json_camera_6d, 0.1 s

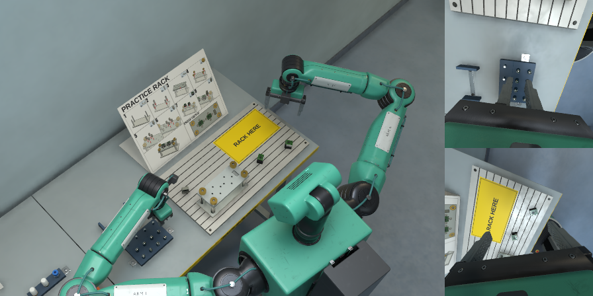R 221 -145 1845, -5 57 82, 97 22 -10, 110. L -213 236 1673, -3 57 82, 68 61 -40, 24. Base. Camera 1616, 4 -57 -82
{"right": {"position": [0.221, -0.145, 1.845], "rotation": [0.237, -0.792, 0.563, 0.970, 0.223, -0.095], "gripper": 0.110}, "left": {"position": [-0.213, 0.236, 1.673], "rotation": [0.732, -0.545, 0.410, 0.681, 0.615, -0.399], "gripper": 0.024}, "base": [0.000, 0.000, 0.000]}

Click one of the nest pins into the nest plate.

{"right": {"position": [0.221, -0.145, 1.845], "rotation": [0.237, -0.792, 0.563, 0.970, 0.223, -0.095], "gripper": 0.110}, "left": {"position": [-0.218, 0.259, 1.700], "rotation": [0.703, -0.565, 0.433, 0.711, 0.591, -0.382], "gripper": 0.024}, "base": [0.000, 0.000, 0.000]}
